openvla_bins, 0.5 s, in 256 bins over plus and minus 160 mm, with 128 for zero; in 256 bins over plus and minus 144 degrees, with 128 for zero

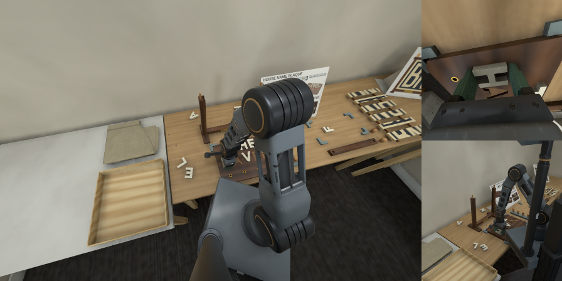R 84 112 759, 1 50 87, -24 -84 49, 63. Base. Head 17 60. Camera 1497, 0 -50 -87

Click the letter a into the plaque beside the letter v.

126 105 98 131 127 130 171 128 128 128 128 128
